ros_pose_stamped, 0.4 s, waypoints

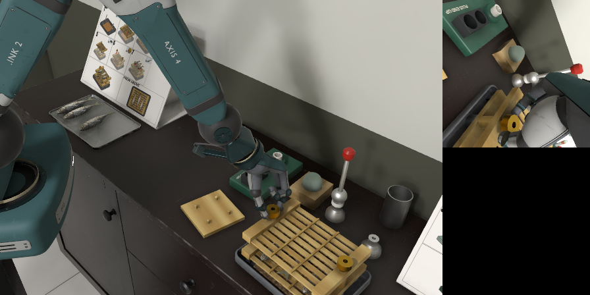R 545 -3 964, 9 -37 -92, 85 51 -13, 15, tips 15 27 124, 15 69 125, 7 44 74. Base. Camera 343 -625 1597, 12 79 -60, 99 -15 1
pose: {position: {x: 0.5449, y: -0.0032, z: 0.9638}, orientation: {x: 0.473, y: 0.859, z: -0.146, w: 0.132}}
gripper: {position: 0.0148}
thumb: {thumb_x: 0.0153, thumb_y: 0.0268, thumb_z: 0.1243}
index: {index_x: 0.0155, index_y: 0.0693, index_z: 0.1251}
middle: {middle_x: 0.0065, middle_y: 0.0439, middle_z: 0.0741}
base: {forward: 0.0000, left: 0.0000, turn_left: 0.000}

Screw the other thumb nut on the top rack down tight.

pose: {position: {x: 0.5464, y: -0.0047, z: 0.9647}, orientation: {x: 0.631, y: 0.771, z: -0.091, w: 0.011}}
gripper: {position: 0.0000}
thumb: {thumb_x: 0.0162, thumb_y: 0.0412, thumb_z: 0.1202}
index: {index_x: 0.0174, index_y: 0.0539, index_z: 0.1214}
middle: {middle_x: 0.0066, middle_y: 0.0439, middle_z: 0.0701}
base: {forward: -0.0001, left: 0.0000, turn_left: 0.000}
